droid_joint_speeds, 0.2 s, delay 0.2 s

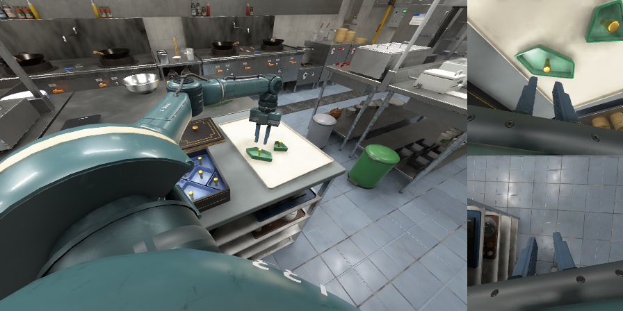R joints 108 55 -100 119 -100 79 -115, 477 -212 1018, 42 0 -91, 0 -100 0, 25. L joints 86 52 -90 63 98 -97 39, 509 401 910, -21 -11 -97, 47 -88 0, 25. Torso joints 370. Base. Head 50 42. Camera 83 64 1305, 48 57 -67, 77 -64 0

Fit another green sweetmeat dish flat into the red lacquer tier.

[0.00, 0.01, 0.00, 0.01, 0.00, 0.00, 0.00, 0.77, -0.22, -0.02, 0.02, -0.06, -0.03, 0.23, -0.08, 0.77, 0.000, 0.000, 0.000, 0.00, 0.00, 0.00]
